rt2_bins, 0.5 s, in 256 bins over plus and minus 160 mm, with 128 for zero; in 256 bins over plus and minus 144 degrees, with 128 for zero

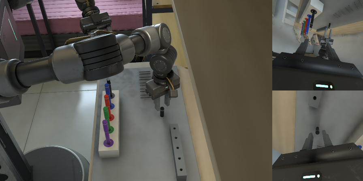R 611 -259 971, 0 0 -100, -95 -30 0, 32. L 458 -34 1112, 20 -85 -48, 97 23 0, 60. Base. Camera 382 -942 1742, 14 70 -70, 97 -24 -4

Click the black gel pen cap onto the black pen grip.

0 128 128 107 128 128 128 255 128 128 128 128 128 128 117 128 128 128
